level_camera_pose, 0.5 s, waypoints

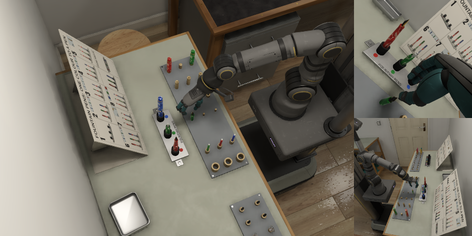R 83 1190 598, -1 100 0, -92 -1 -39, 28, tips 13 19 105, 17 60 105, 3 60 105. Base. Camera 2148, 3 90 43, 100 -3 0
R521798399499600500408499461028t500500500i500500500m500500500 B500500500

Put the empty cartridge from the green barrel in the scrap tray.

R504791387500600500408500461028t500499500i500501500
